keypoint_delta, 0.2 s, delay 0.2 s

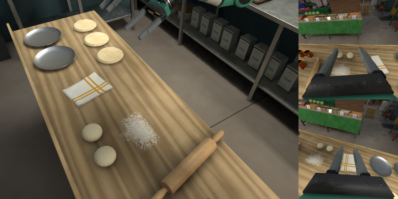R -178 438 937, -63 42 -65, -72 0 69, 32. L -50 428 733, -70 41 -59, -64 0 76, 68. Base. Camera 825, 0 72 69, 100 0 0

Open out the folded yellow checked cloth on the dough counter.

R500549500 L500549500 B500500500
